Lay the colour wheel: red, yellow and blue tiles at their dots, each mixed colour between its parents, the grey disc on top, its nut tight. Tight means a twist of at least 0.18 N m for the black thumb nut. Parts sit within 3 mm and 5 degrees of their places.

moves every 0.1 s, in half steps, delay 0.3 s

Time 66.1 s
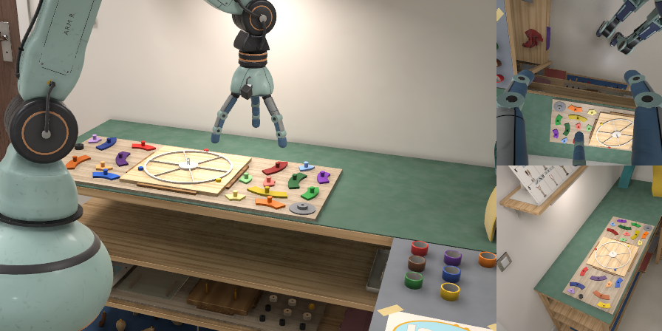C521 R505606587500600500421500561142t500418647i571541647m429541647e435501558

hold
B504501503
B513504510
B525509520
B536513530
B545517537
B552519542
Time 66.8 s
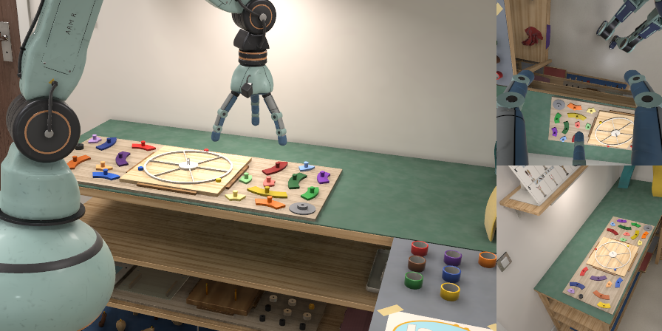C521 R505606598500600500418500558142t500418647i571541647m429541647e436501564

B556521546
B559522549
B557521547
B553520544
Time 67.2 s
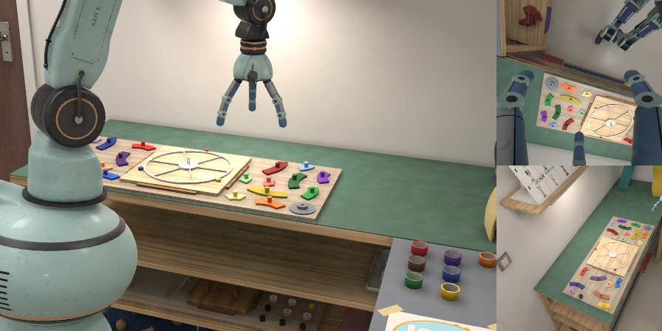C521 R504606635500600500411500546142t500418647i571541647m429541647e440501590

B546517538
B537514531
B527510522
B515505512
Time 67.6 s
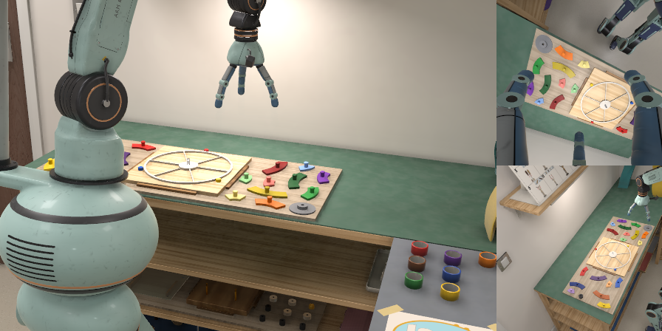C521 R499607666500600500407500536142t500418647i571541647m429541647e441501618

hold
hold
hold
hold
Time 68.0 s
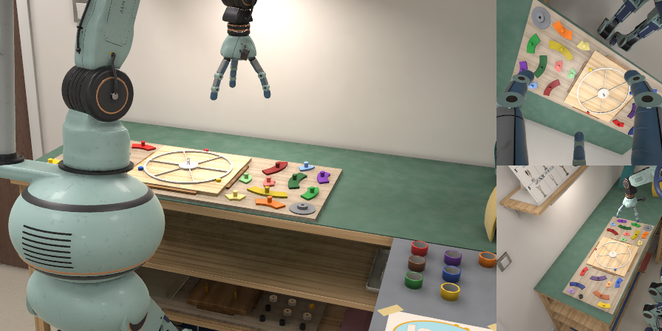C521 R496607678500600500405500532142t500418647i571541647m429541647e440501627

hold
hold
hold
R503504500500504500500t500504500i496498500m504498500
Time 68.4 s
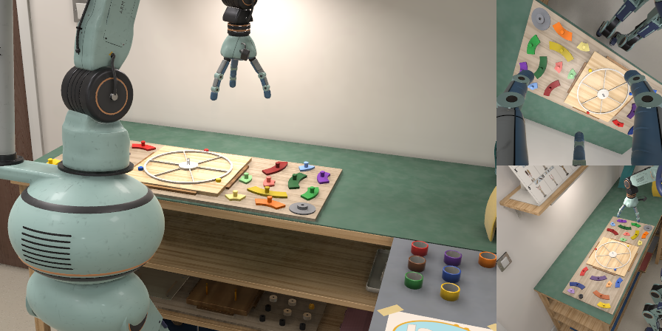C521 R496606677500600500405500532142t500418647i571541647m429541647e440501626

R510512503500508500500t500512500i490494500m510494500
R519528506500512500500i490494500m510494500
R529548508500518500500t500509499i491495499m509495499
R536570511500526500500t500506500i491495500m509495500
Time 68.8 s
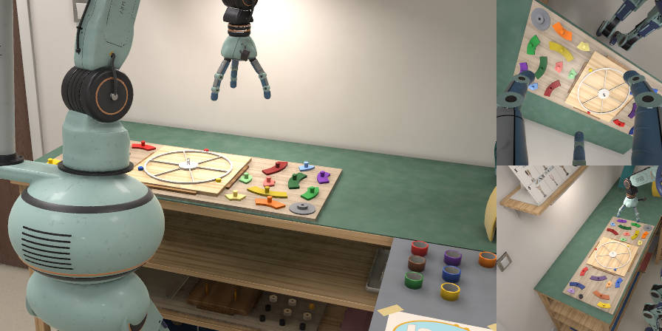C521 R497608677500600500406500534136t500424647i566538647m434538647e441501627

R538586511500528500500t500506500i490495500m510495500
R540600510500528500500t500506500i490494500m510494500
R538606511502528499500t500507500i490494500m510494500
R540612513502530499500t500507500i490494500m510494500
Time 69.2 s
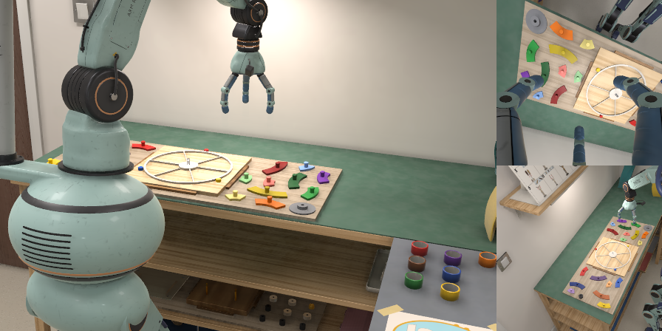C521 R506625680499600500415500552107t500436647i552530647m448530647e451508635

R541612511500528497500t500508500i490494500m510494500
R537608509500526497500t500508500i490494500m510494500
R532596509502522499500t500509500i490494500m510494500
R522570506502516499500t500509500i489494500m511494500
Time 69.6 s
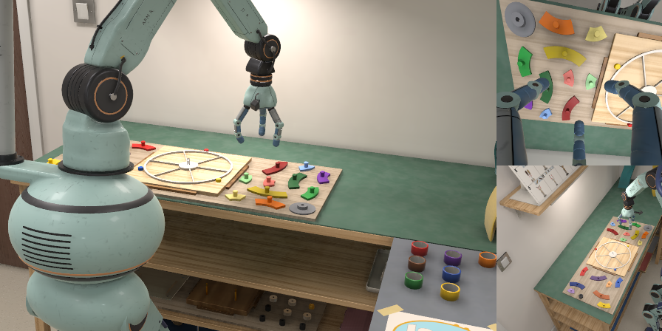C521 R514650682499600499428500570082t500445647i540523647m460523647e466521646

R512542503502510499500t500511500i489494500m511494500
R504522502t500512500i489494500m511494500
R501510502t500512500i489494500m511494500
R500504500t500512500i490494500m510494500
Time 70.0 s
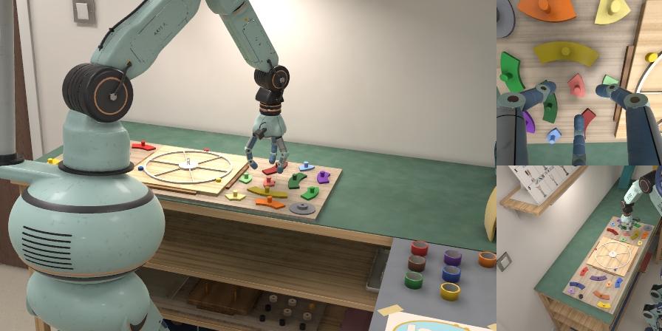C521 R518663683499600500436500577058t500455647i529517647m471517647e474532651

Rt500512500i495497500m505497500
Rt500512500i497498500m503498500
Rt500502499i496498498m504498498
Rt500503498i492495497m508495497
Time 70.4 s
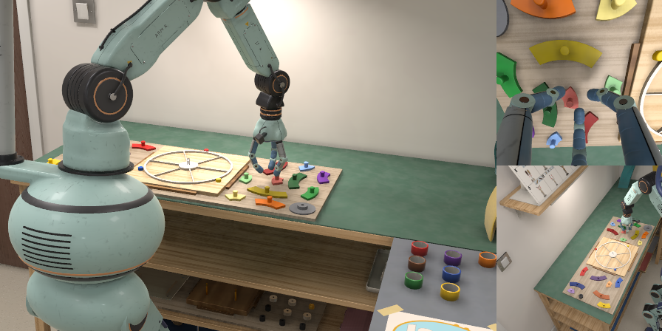C521 R519664683500600500436500577030t500471647i518510647m482510647e475533652

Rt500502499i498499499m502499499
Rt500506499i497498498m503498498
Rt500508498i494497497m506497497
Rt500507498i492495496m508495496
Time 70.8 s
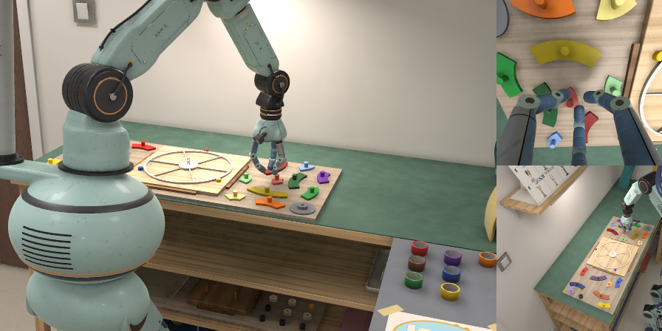C521 R519664683500600500436500577018t500478645i513507645m487507645e475533652

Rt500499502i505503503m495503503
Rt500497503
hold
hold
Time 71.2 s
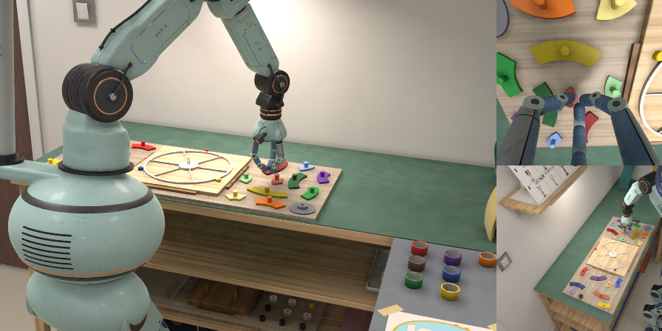C521 R519664683500600500436500577007t500484644i508505643m492505643e475533652

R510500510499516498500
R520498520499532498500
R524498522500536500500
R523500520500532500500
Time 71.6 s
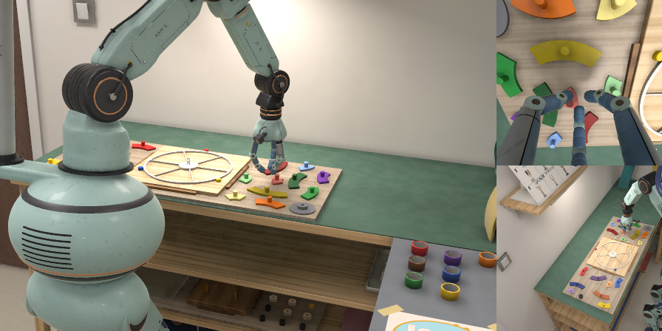C521 R520664684500600500443500582020t500481647i515509647m485509647e475534652

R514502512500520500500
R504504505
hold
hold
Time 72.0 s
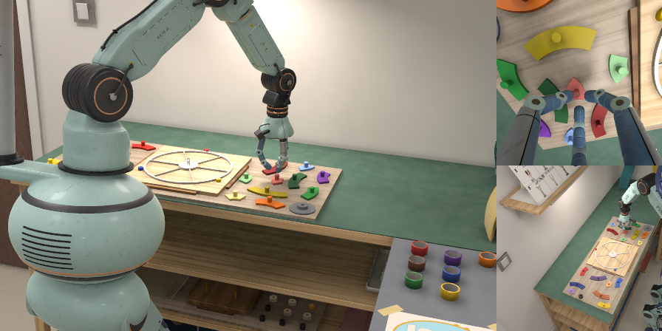C521 R524664688500600499459501591020t500481647i515509647m485509647e477537653

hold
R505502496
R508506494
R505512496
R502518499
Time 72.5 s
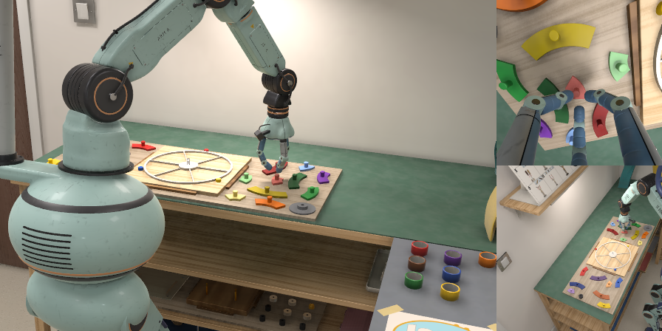C521 R524664688500600500459500591020t500481647i515509647m485509647e477537653

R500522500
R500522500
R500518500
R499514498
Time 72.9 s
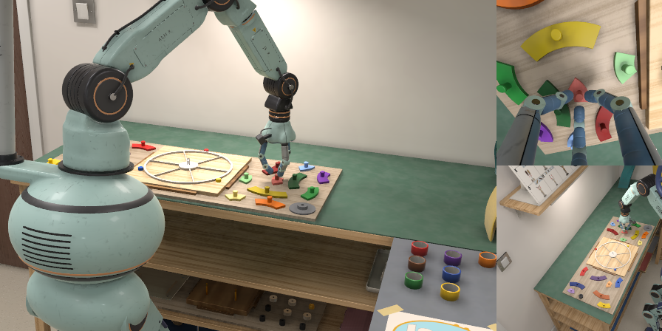C521 R525668687500600499459500591020t500481647i515509647m485509647e479540654

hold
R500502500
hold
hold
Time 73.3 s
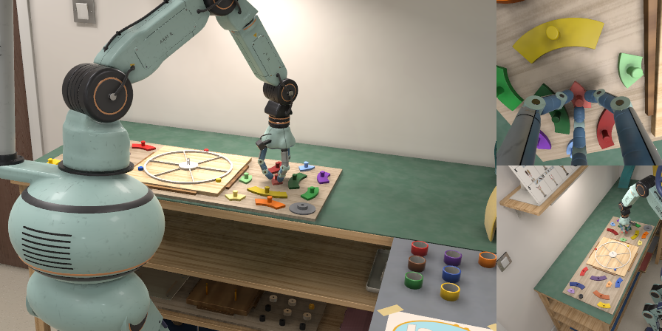C521 R525671687500600500459500591020t500481647i515509647m485509647e480541655

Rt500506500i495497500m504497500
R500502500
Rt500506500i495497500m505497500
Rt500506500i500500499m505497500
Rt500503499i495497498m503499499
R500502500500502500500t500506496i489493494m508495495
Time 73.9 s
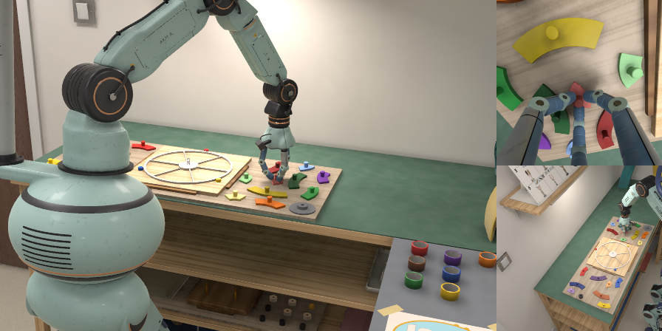C521 R525671687500600500459500591013t500486647i514508648m488507647e480541655

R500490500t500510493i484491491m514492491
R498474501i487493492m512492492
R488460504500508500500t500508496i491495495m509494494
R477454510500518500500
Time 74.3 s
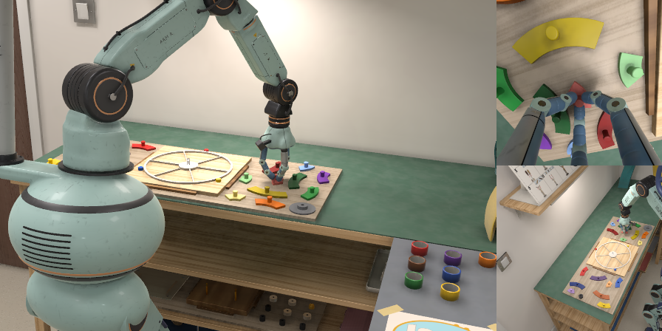C521 R525670687500600500460500592008t500488646i510506646m490506646e479541654

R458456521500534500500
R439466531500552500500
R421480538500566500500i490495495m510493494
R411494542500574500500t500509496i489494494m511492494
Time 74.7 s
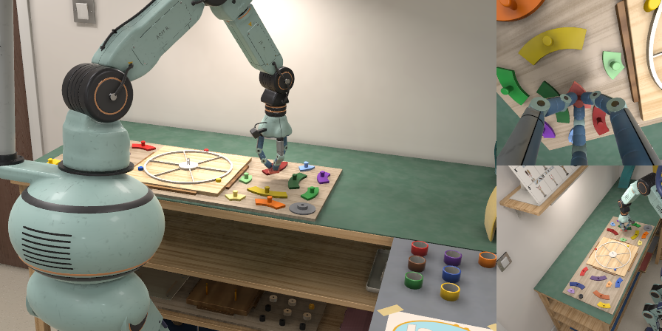C521 R520661689500600500474500597008t500488646i510506646m490506646e474534654

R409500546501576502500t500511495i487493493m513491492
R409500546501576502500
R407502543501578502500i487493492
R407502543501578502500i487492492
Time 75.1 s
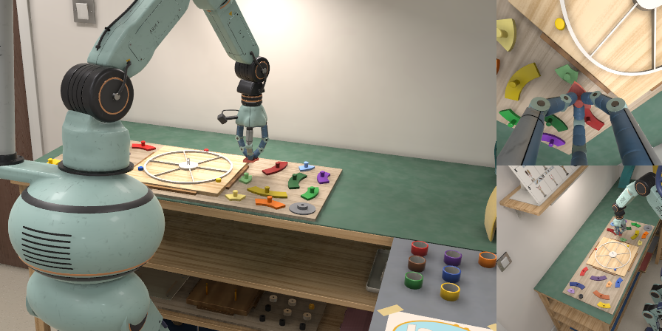C521 R499658700501600500534500594007t500488646i510506646m490506646e463529658

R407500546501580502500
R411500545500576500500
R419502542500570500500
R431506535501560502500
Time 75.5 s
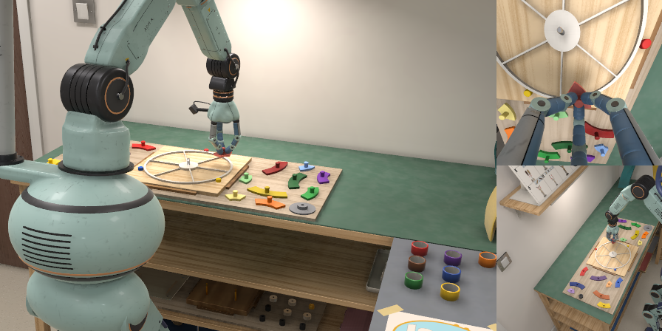C521 R481658709501600500576499565007t500488646i510506646m490506646e453528663

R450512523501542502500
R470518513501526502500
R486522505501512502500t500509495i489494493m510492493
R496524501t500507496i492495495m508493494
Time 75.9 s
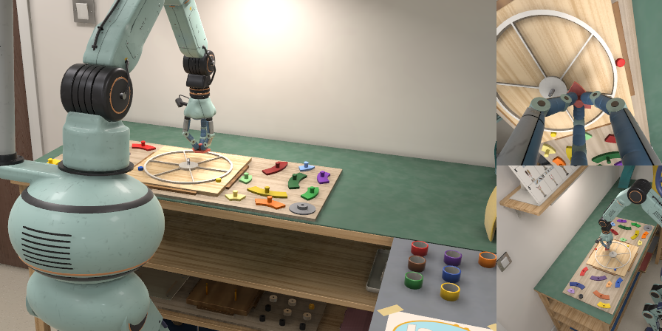C521 R465660717501600500597499524007t500488646i510506646m490506646e446529667

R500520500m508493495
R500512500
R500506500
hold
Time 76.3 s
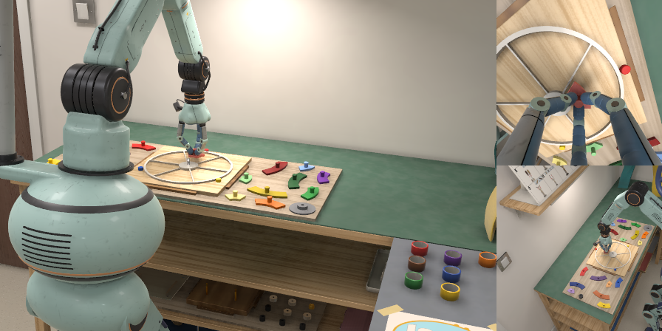C521 R464665717500600500598500520008t500488646i510505646m489505646e446532669

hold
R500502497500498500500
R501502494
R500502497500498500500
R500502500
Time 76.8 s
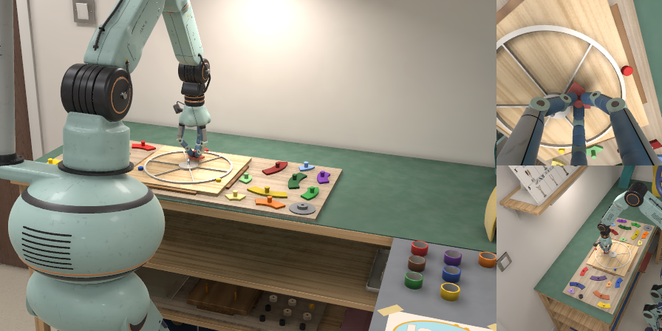C521 R464665717500600500598500521008t500488646i510505646m489505646e446532670

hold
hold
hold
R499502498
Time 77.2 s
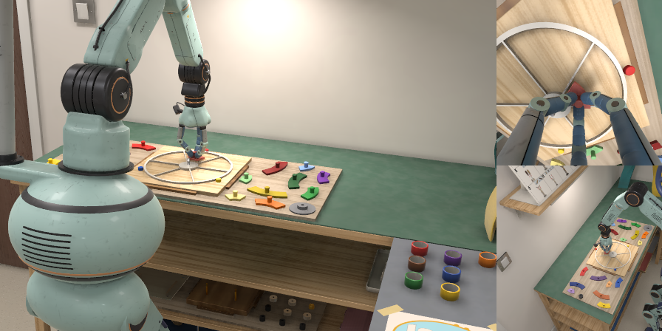C521 R464666717500600500598500522008t500488646i510505646m489505646e446532670

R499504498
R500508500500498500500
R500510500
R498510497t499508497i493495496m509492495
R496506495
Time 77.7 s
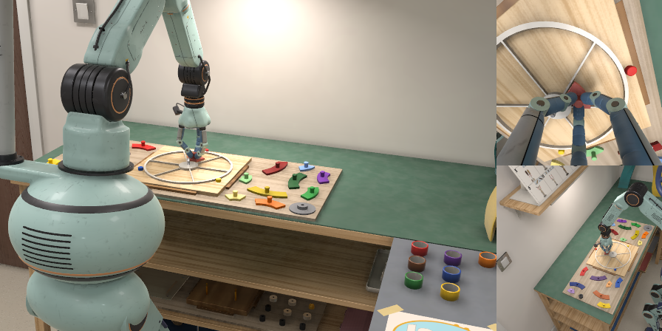C521 R464667717500600500597500522008t500488646i510505646m489505646e446533670

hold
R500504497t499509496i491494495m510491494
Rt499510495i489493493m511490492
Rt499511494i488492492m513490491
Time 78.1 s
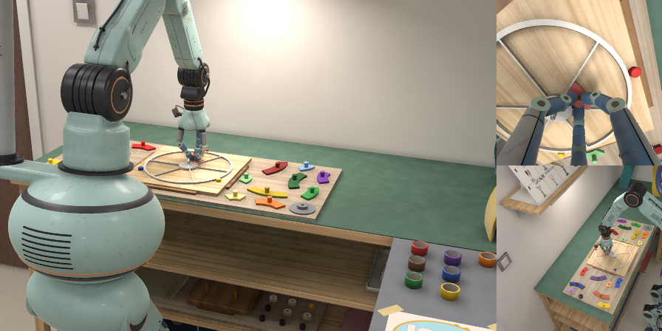C521 R463668716500600500597500523008t500488646i510506646m489505646e446533671

Rt499508496i491494495m510492494
Rt500503499i497498498m503497498
R500504500t500499500i501501500m499501500
Rt500496500i503502500m497502500
Rt500494500i504502500m496502500
hold
R500502500t500496501i503502501m496502501
